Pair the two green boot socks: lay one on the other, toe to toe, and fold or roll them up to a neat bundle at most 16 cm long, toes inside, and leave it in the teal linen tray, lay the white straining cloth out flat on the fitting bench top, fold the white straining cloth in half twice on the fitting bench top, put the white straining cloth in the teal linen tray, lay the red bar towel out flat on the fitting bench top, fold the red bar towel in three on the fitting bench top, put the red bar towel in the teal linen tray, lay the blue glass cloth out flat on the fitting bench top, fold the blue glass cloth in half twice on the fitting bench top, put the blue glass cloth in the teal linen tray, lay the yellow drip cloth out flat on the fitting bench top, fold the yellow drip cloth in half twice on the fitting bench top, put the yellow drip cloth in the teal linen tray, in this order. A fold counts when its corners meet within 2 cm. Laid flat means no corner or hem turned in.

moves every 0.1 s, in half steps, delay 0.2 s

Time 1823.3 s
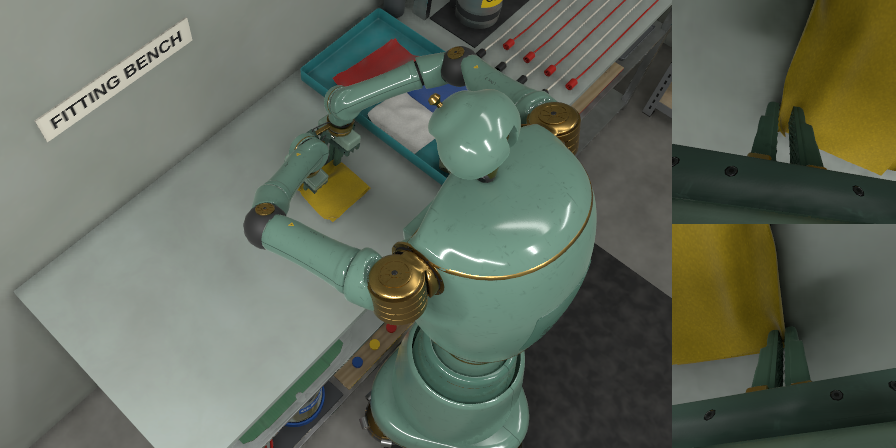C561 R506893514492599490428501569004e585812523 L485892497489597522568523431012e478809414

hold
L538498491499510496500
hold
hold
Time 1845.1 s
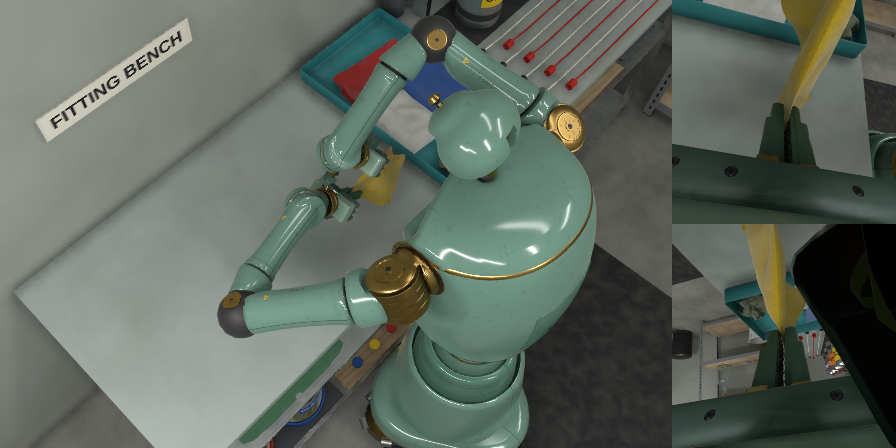C561 R533838481546574549427500569004e561756488 L519864473553562557572502430003e467819370

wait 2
R504502495497500502500 L504502495496500505500
R506502495492500503500 L504500492492500506500
R508500497489500506500 L506498491489500508500
R509500498486502508500 L506496488486500508500
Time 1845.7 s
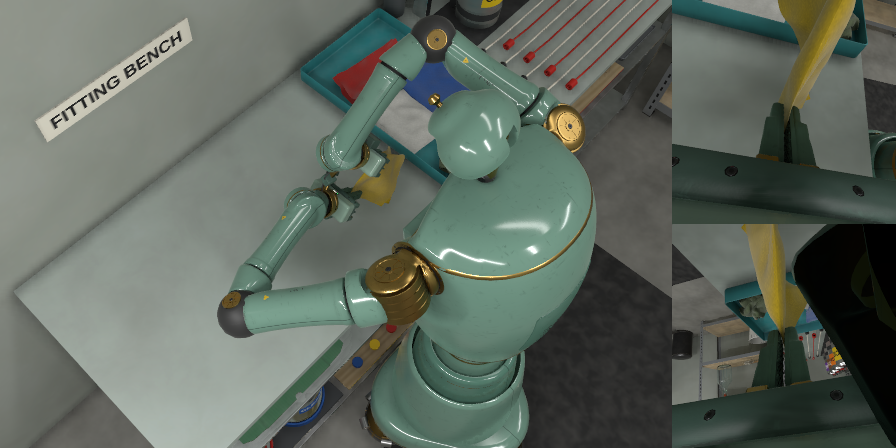C561 R533838481546574549427500569004e561756489 L519864473553563557572503430003e466818370

R510502497483502508500 L505494486484500509500
R509502496482502509500 L505492486483500510500e495472546
R509502496482502509500 L505490486481502512500
R512502499483500510500 L505490486481502512500
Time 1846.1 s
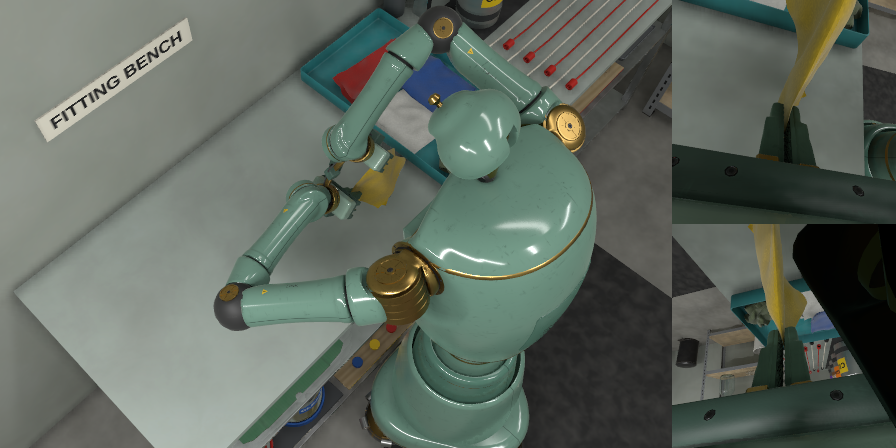C561 R535838481543581541428503569004e565756496 L519862471549571551572500430003e465814373

R510502500483500510500 L506490485481502512500
R509502498482502509500 L508490487481502512500
R508502497480502510500 L506488488481502512500
R510502497481502512500 L505488486483502510500
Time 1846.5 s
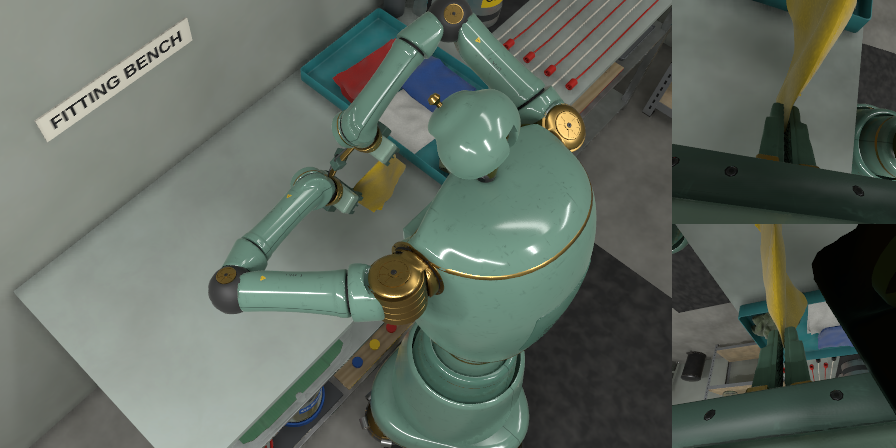C561 R537838482537588530428507569004e572758505 L519859469544580541571496430003e464805378

R512502496483502510500 L505488486483502510500
R509502496483502510500 L506488488483502510500
R509502496483502510500 L506488491481502512500
R509504496482504509500 L507488490480502510500
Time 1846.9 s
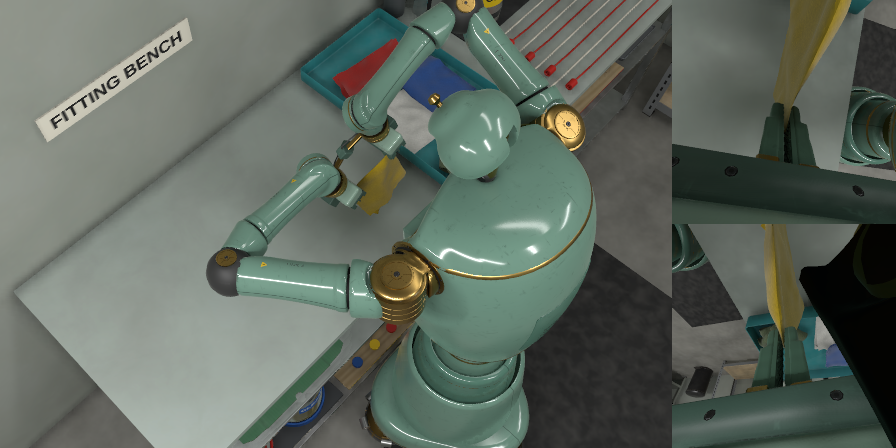C561 R538838482531594517428511569004e579761514 L519856467539587530571492430003e463798384

R509504496482504509500 L507486490482502509500
R508504494483502510500 L507486490483502510500
R508504494483502510500 L507486490483504510500
R508504494483504510500 L507486490483504510500
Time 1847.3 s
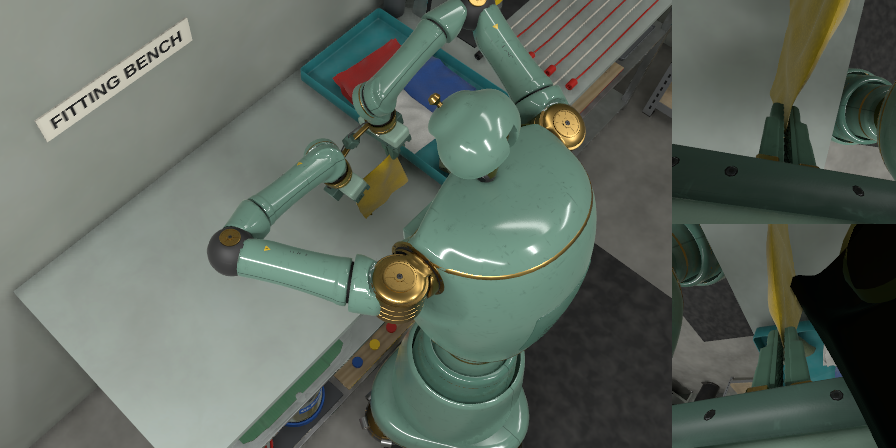C561 R540839482524597503429515569004e586766521 L519853465533593517570488430003e465790391

R508504494483504510500 L507486492483504510500
R509506496483504510500 L509486496483502510500
R509506496483504510500 L511486494484504509500
R508504494482504509500 L510486493484504509500
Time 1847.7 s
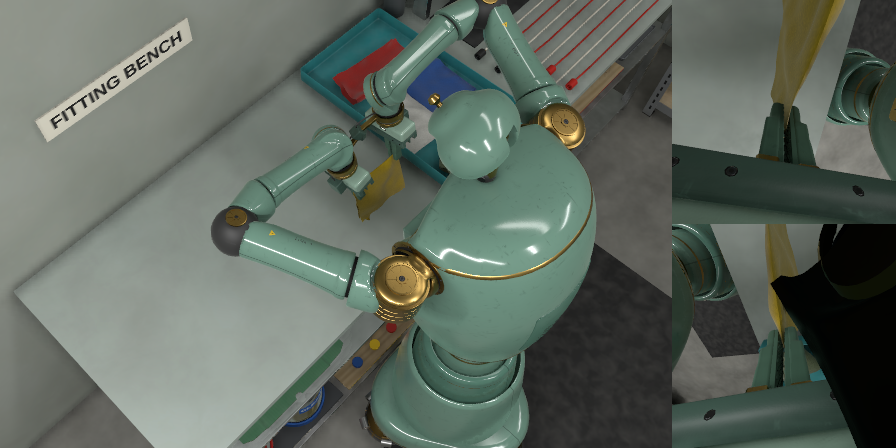C561 R541840482517598491429519568004e594772527 L520850463526596504569484430003e467783397

R505504494484504509500 L508486491484504509500
R505504494486504508500 L507486492486502508500
R505502494489504506500 L506490495489502506500
R505504494492502503500 L506494498492502503500
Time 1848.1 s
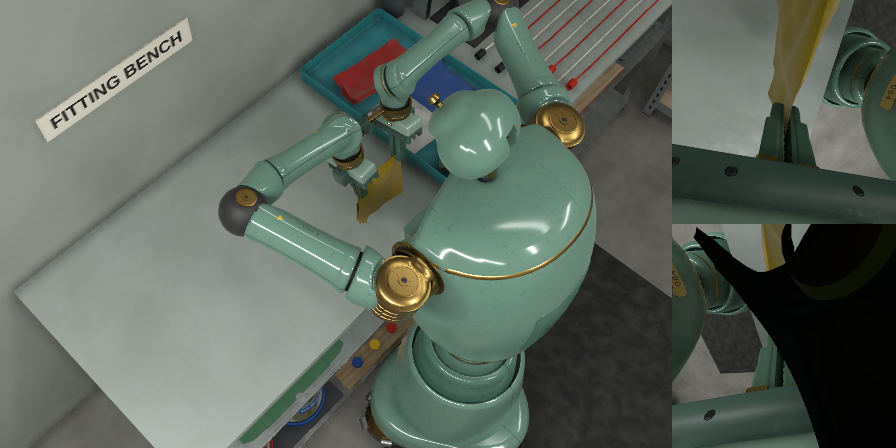C561 R543841482509597478429522567004e602778532 L521847461520598492569480430003e471777404

L506496498
L506498498498502501500
hold
hold
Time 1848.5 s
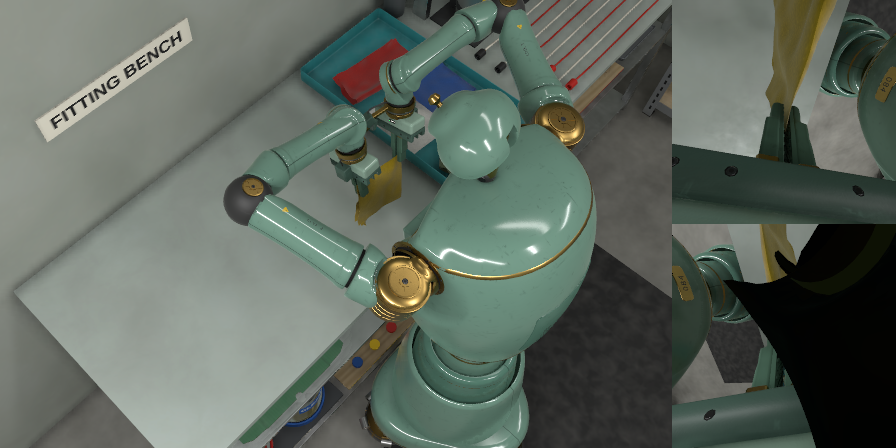C561 R543842481506596472430524567004e606781533 L521845461517597486569478431003e473774407

hold
hold
hold
hold
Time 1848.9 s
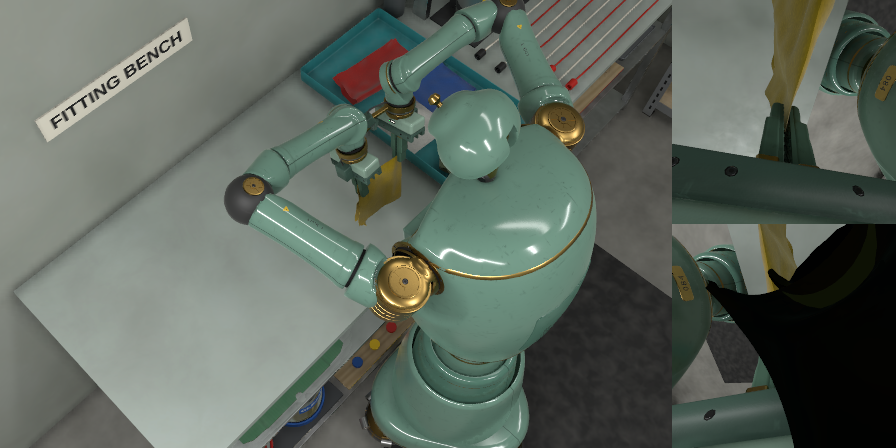C561 R543841481506596472430524567004e606781533 L521845461517597485568478430003e474774407

hold
hold
B500496500
B500488500
B500480501
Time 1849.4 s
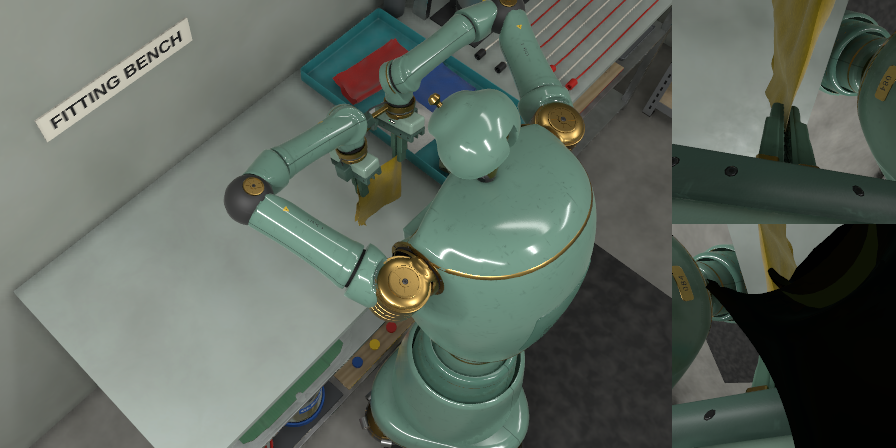C561 R543841481506596472430524567004e606781533 L521845461517597485568478430003e474774407

R506500501 B500472501
B500464501
B500457501
B500451501
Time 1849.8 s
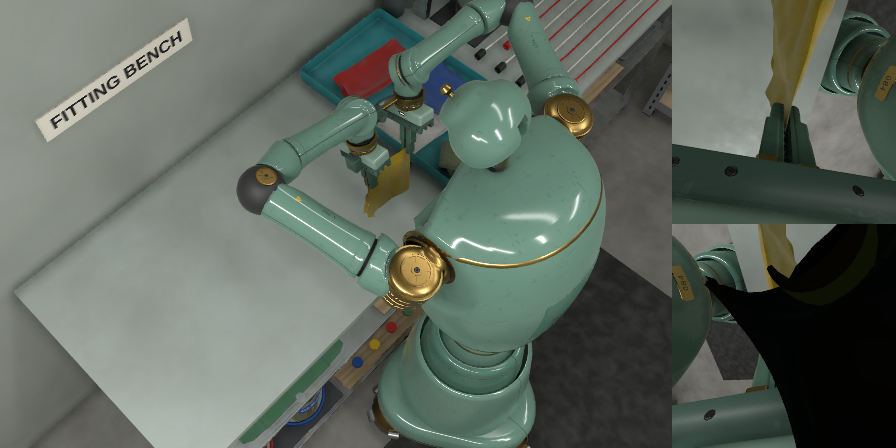C561 R550841488506596472430524567004e612781539 L528845468517597486568478430003e479774413

B500446502
B500442502
B500439502
B500438502
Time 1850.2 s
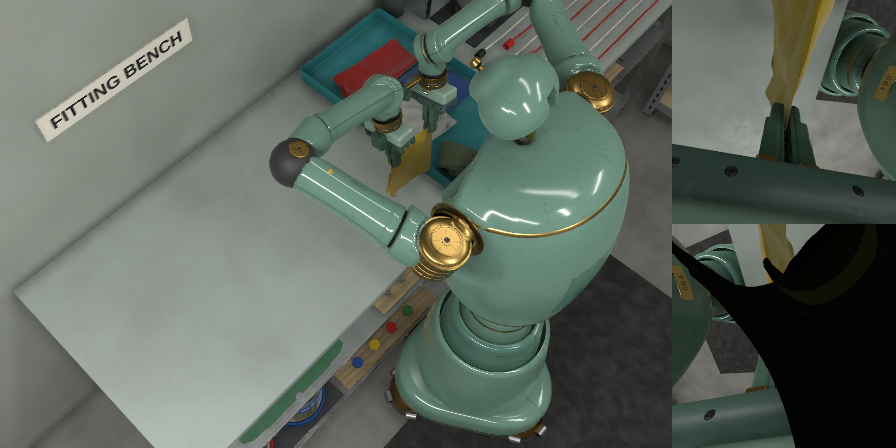C561 R565841504506596472430524567004e625781554 L543845483517597486568478430003e493774427

B500437503
B500438502
B500439502
B500442502
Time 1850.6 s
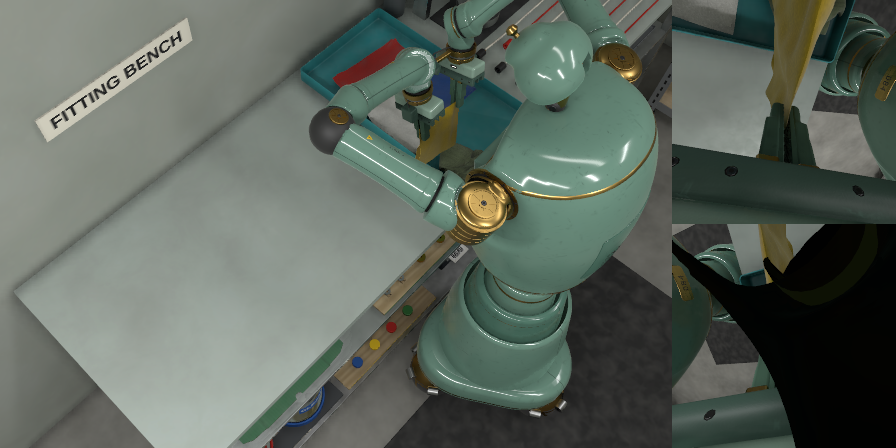C561 R583841524506596472429524566004e643781573 L561845503517597486569478431003e511774446

B500447502
B500452501
B500458501
B500466501
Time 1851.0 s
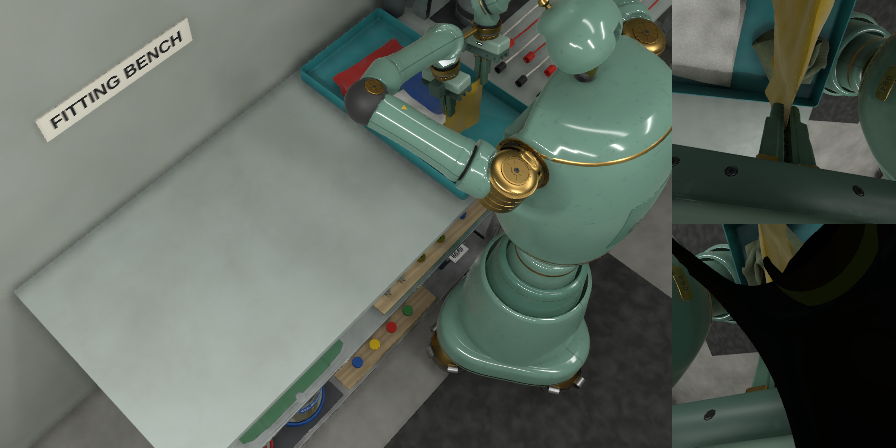C561 R599841541506596472429524566004e659781591 L577845520517597485569478431003e528774463

B500474500
B500481500
B500490500
hold
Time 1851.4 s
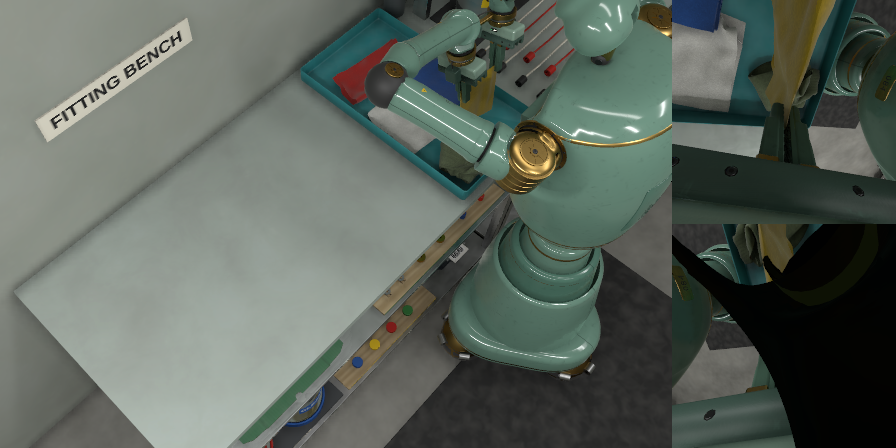C561 R608841551506596472429524566004e669781603 L586845530517597486569478431003e539774474

hold
hold
hold
hold
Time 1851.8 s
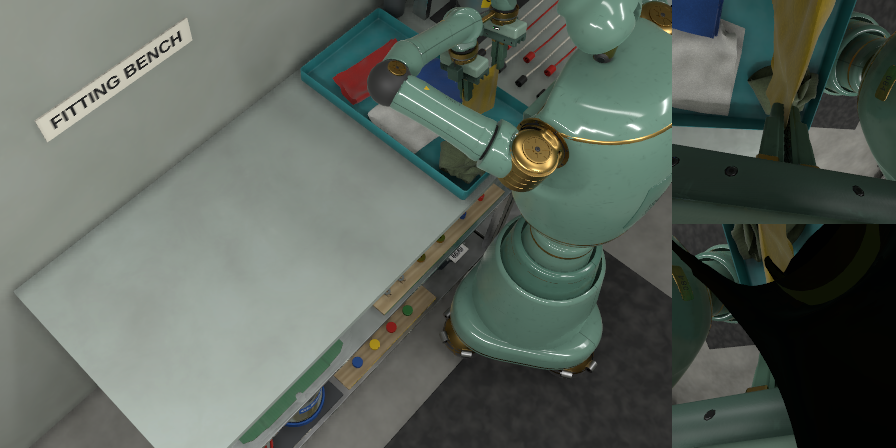C561 R609841552507596472429524566004e671781605 L587845531517597486569478431003e541774476

hold
hold
hold
hold
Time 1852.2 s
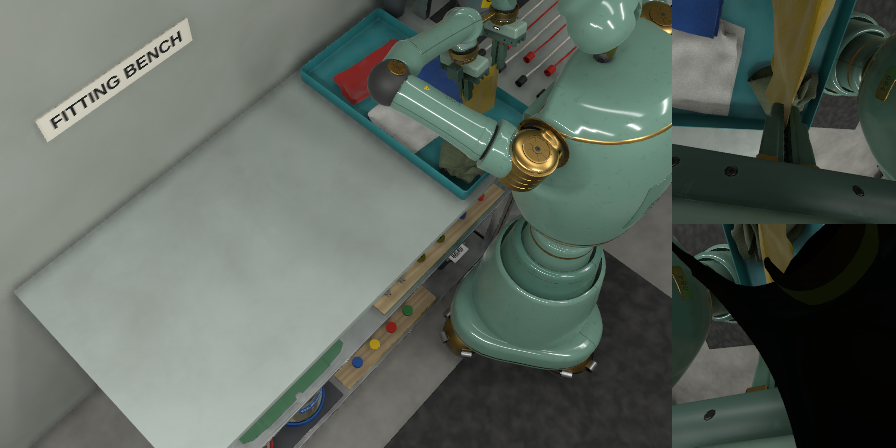C561 R609841552507596472429524566004e671781604 L587845531517597486569478431003e540774476

R513502498 L511502494499500498500
R523504498499500498500 L520502497
R532504499498502497500 L531504502498500497500
R536502498496502495500 L540504503495500496500
R540504497495500494500 L546506501494500495500
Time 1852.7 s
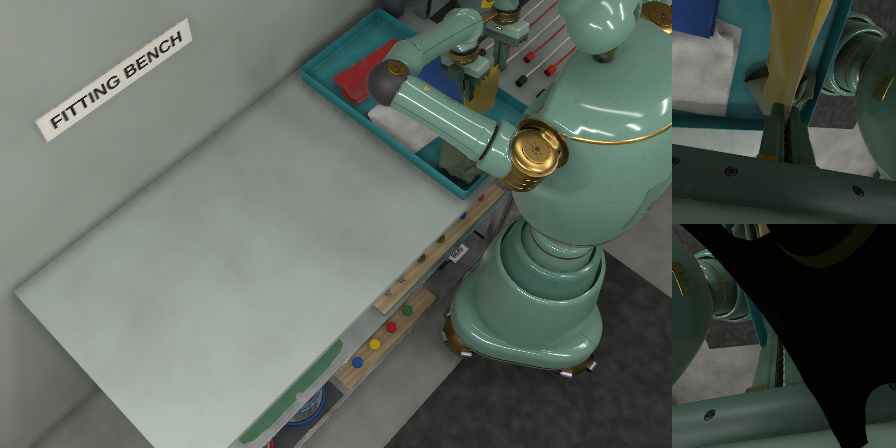C561 R611842552507596471429525566004e673781605 L589845530518597485569477431003e541774477

R545506496494500495500 L547508500495500494500
R545510494494502495500 L545512496495502494500
R543512490495502494500 L542514493495502494500
R539514488495500494500 L540516490495500494500
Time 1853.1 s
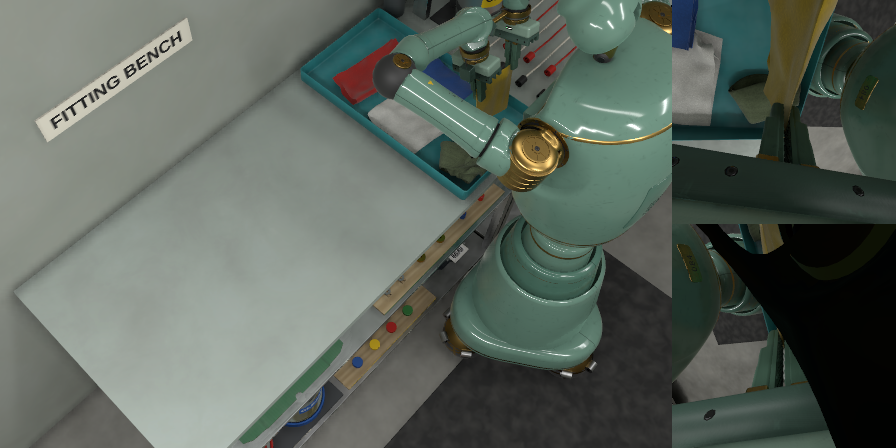C561 R619843552510594467430530565004e680783606 L597847531522596481568471432003e544775482

R536514485495500494500 L540520487495500494500
R537518482495500494500 L541524484495500496500
R538522481495500494500 L541526482495500496500
R531528482496500495500 L535528484496498495500
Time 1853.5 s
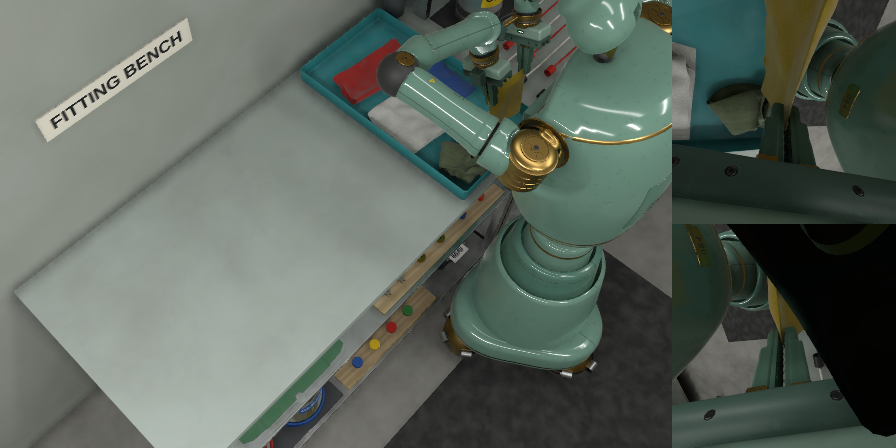C561 R628845550513592463432535564004e686786607 L605850529526594477566465433003e546779487

R522530483496500495500 L526532485496498495500
R515532484 L518534487498500497500
R510532487 L513532490499500498500
R507528490500500497500 L510526493499500498500
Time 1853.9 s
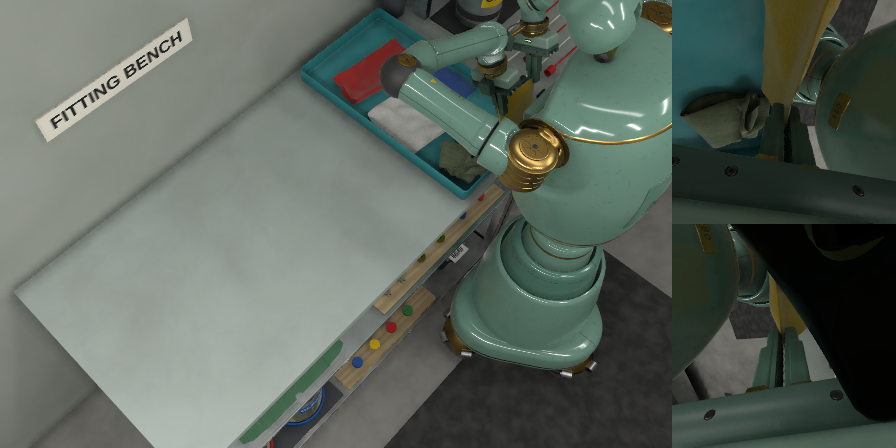C561 R634850547517590460434540563004e689790607 L612856526530592474565461435003e547784490

R506522491 L506520495
R502514493 L503512498
hold
hold
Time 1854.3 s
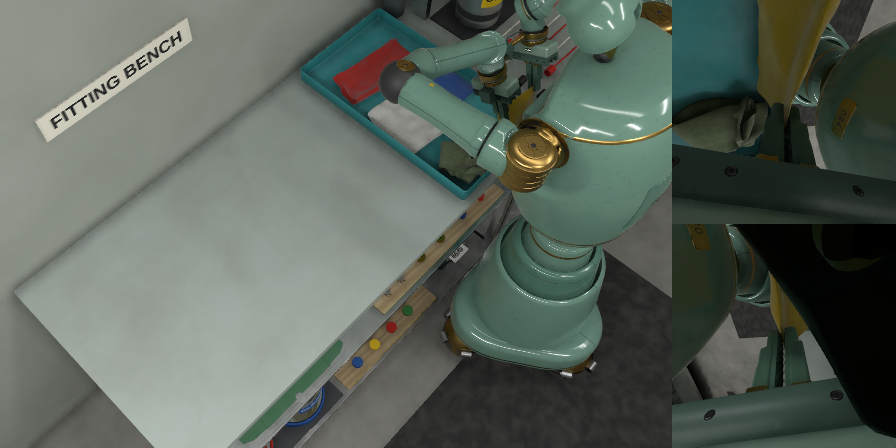C561 R635856546518589459434542563004e688793608 L613861525531591473564459435003e547789490

hold
R502502496500500500500
hold
hold
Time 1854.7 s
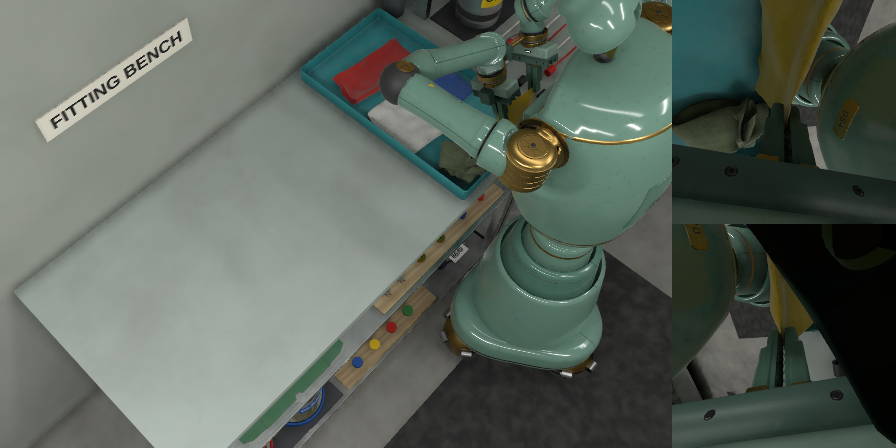C561 R635856546518590459434542563004e688794607 L613862525531591473564459435003e547789490

hold
hold
hold
hold
hold
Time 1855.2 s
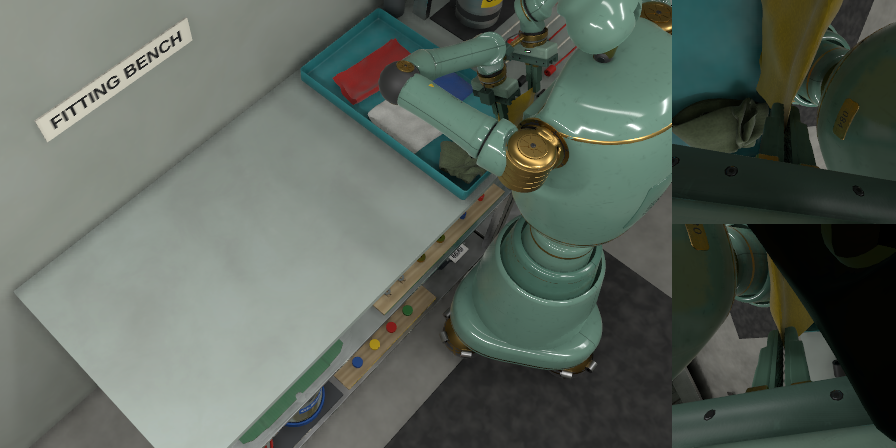C561 R635856545518589459434542562004e688794607 L613862525531591473564459435003e547789490

hold
hold
hold
R502506496 L504508499
R500512497 L506512501
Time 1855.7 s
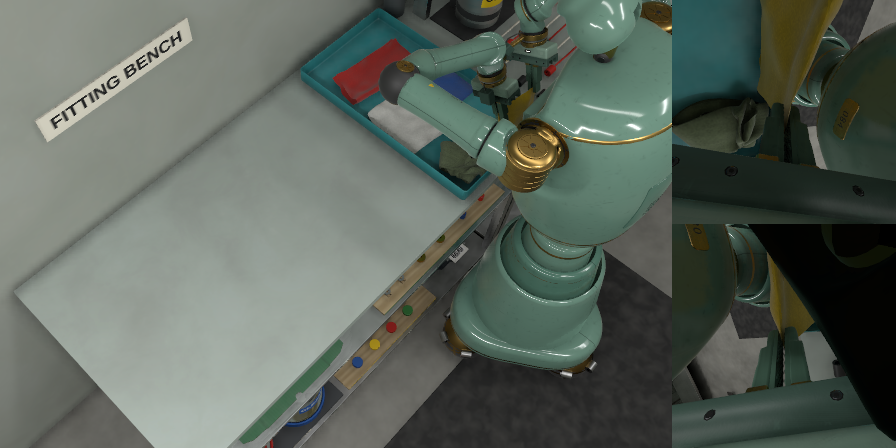C561 R635856545518589459434542562004e688794607 L613862525531591473564459435003e547789490

R497518500 L505516504500500503500
R496518501 L503516508
R491516504 L500514510
R486514511 L496512511
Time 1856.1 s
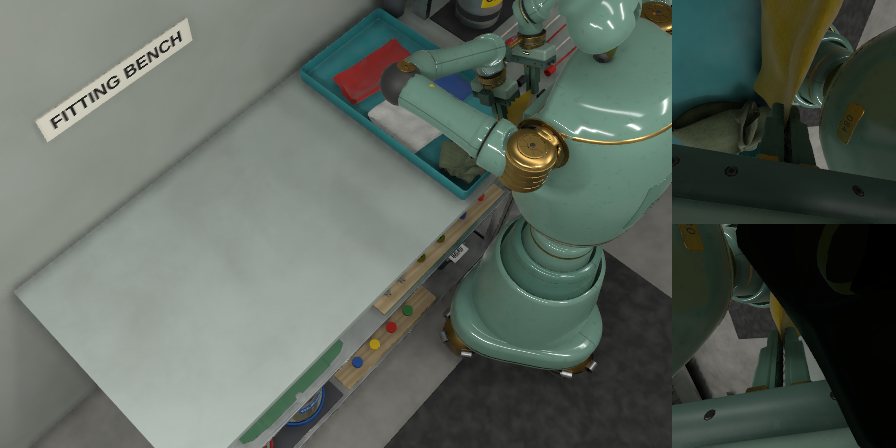C561 R635859546518589459434542562004e687795607 L613864526530591473564459435003e548790491

R485512514 L491508512
R486510515 L488506511
R486508515 L488504514
R487506512 L488504514
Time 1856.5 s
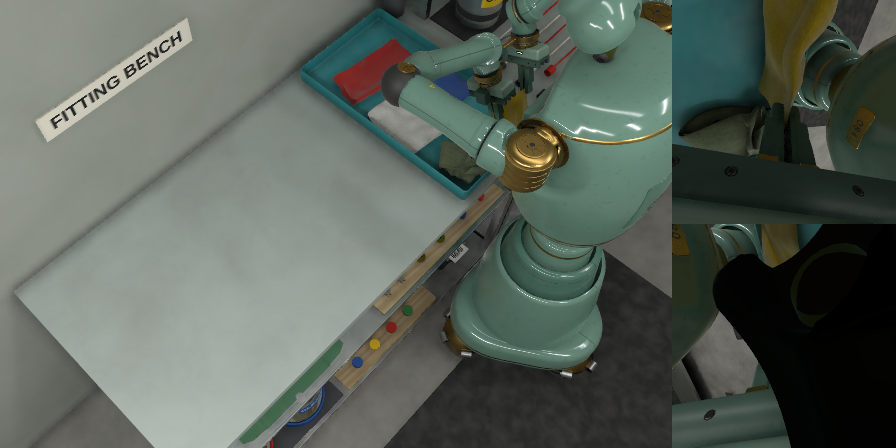C561 R631861549518589459434542562004e686796607 L611866528530591473564459435003e548792491

R487504512 L490504513
R488504514 L492504509
R490504510 L493506508
R495506506 L494506505
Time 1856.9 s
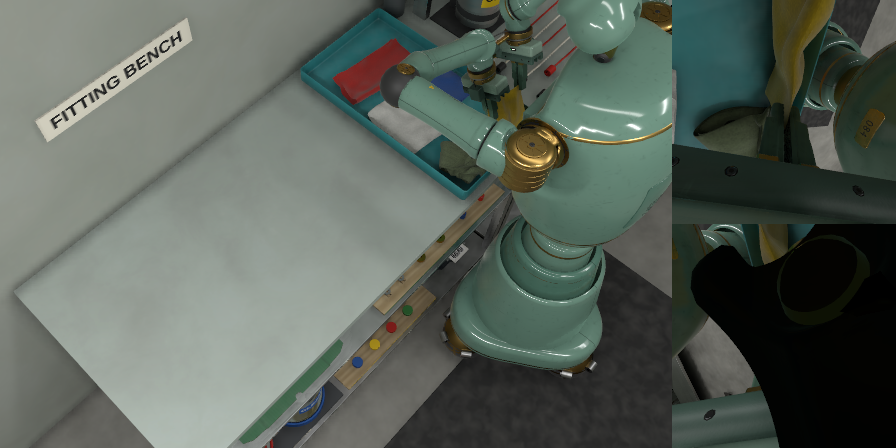C561 R628862553518589459434542562004e685797607 L608867532530591473564459435003e548793491

R498504501
hold
hold
hold
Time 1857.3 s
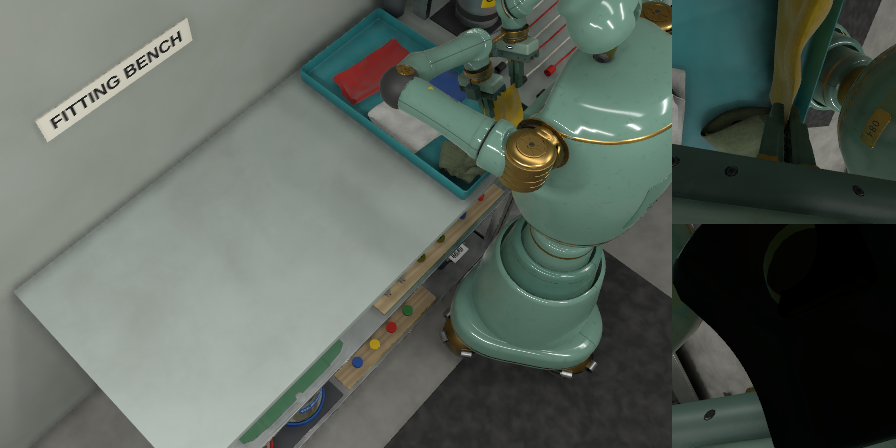C561 R626862554518589459434542562004e685797607 L606867533530591473564459435003e548793491

hold
hold
R503504498
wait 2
R503502498
hold
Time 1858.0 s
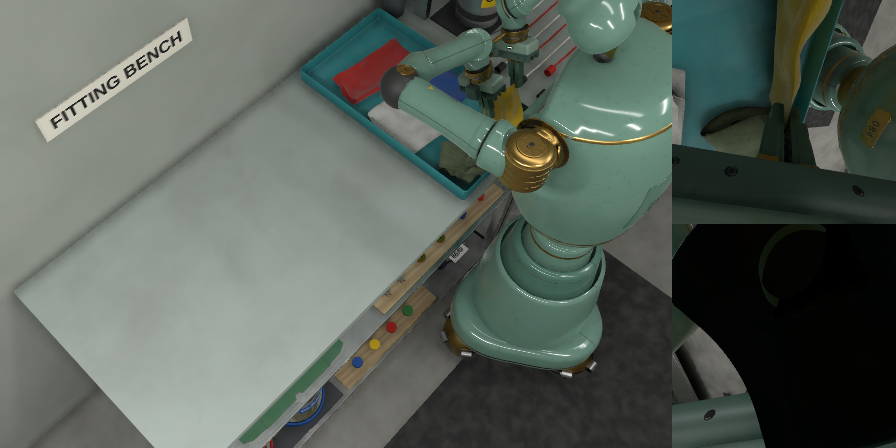C561 R626862554518589459434542562004e684797607 L606867533530591473564459435003e548793491

hold
R498504501 L501504502
R495508506 L496506505
R490510510 L493510508
R487512512 L490512510
R484516515 L488516511
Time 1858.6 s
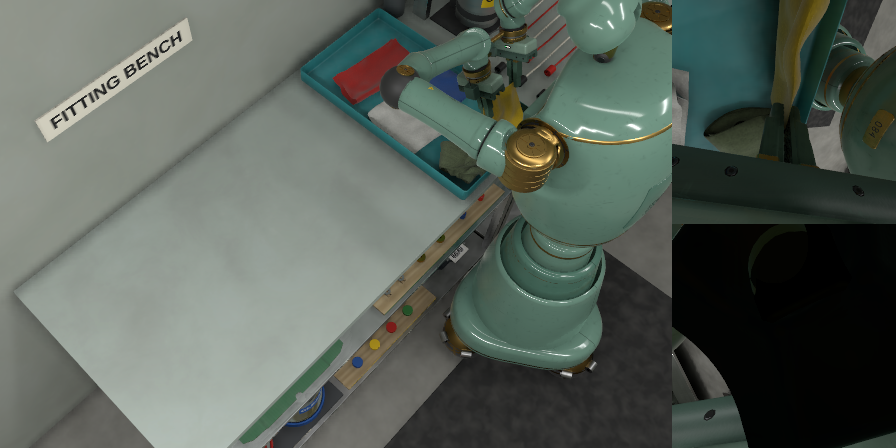C561 R625863556518589459434542563004e684797607 L605868534530591473564459435003e548793491

R482518516 L488518511500502500500
R484520515503500500500 L487518512
R486520515 L486516515
R485522516 L485518514
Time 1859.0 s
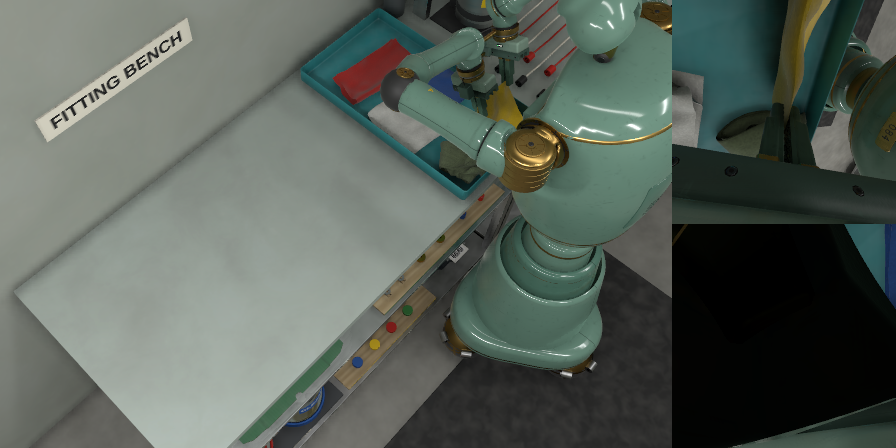C561 R621866559518589459434542562004e682798607 L602871537531591472563459435003e548796491

R485522516 L487518512
R486524515 L487520512
R488524511 L490520510
R489524508 L492520509
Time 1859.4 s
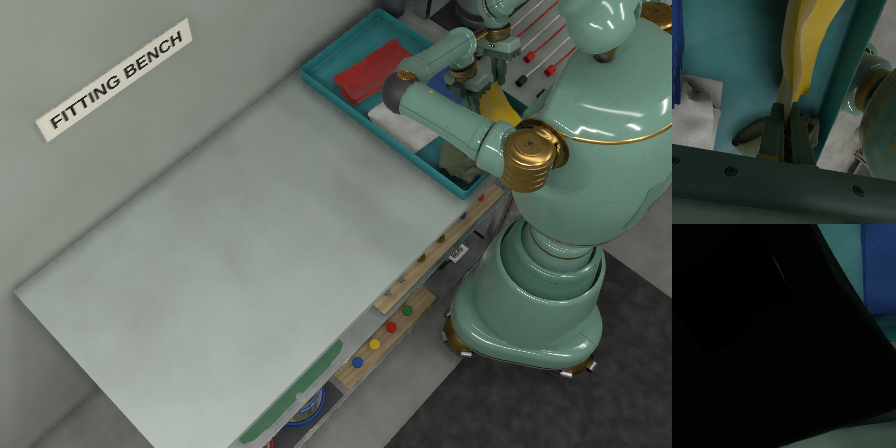C561 R617870563518590459434542563004e679801606 L598875540531591472563459435003e549799492

R488524507 L492522509
R489528508 L493522508501502502500
R492530509 L495522506
R493530508500498500500 L496522505500502500500
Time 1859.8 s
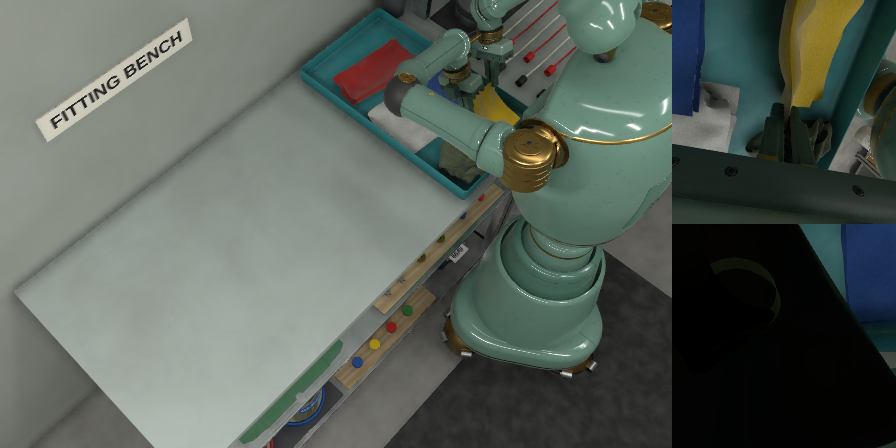C561 R614875566518590459434542563004e677803606 L596879543531591472564459435003e550802493

R492528506 L500524503
R492526503 L502522499500504500500
R494526502 L503520498
R494526499 L508520497
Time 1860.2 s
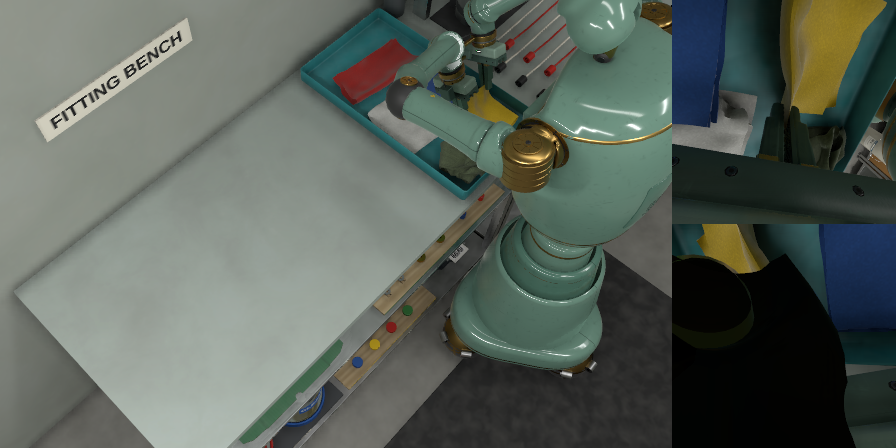C561 R611882569519589459434542562004e674807604 L593884546531591472563459435003e552806494

R496524498 L509520496
R499518496 L512514493
R504512492500496500500 L514510489
hold
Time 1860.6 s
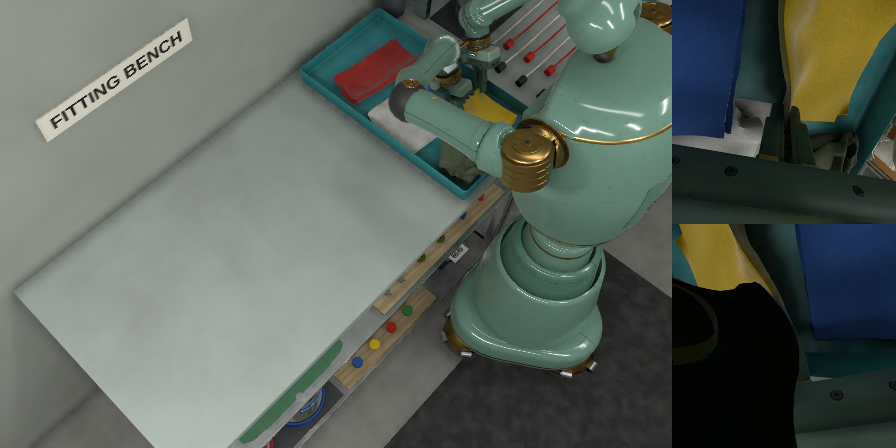C561 R609887571518589459435542563004e672810603 L591889547530591472564459435003e553809494

R506498488 L516500488
R506498488
hold
hold
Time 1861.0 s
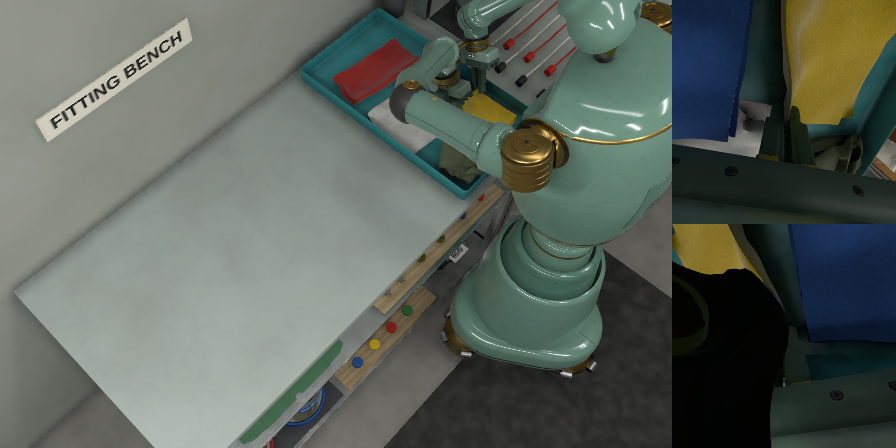C561 R609888571519589459435542563004e671811603 L591890548530591472564459435003e554810494

hold
R505498486501496502504 L516496488503508500505
R503496488504496505510 L514494489504508502510
R503496490506496508500 L511494492505506504500
R501496494507496510508 L511494494508504507509
R499496496507496510500 L509492496509504508500
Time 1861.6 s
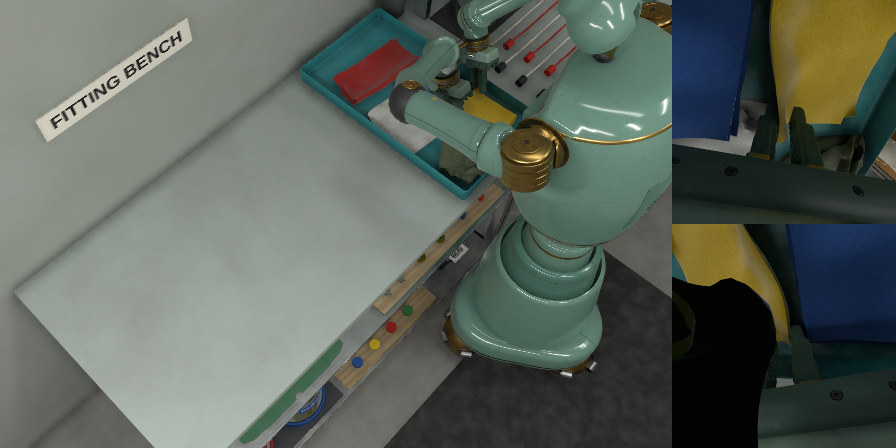C561 R608888572517590461434540564014e671811603 L590890548529592474564461434013e554809494

R498496497510498510509 L506490498510504510509e515502514
R499496498510498510500 L502490499510504510500
R497494500510498510505 L503490500510504510505
R497496500510498510500 L500492503510502510500
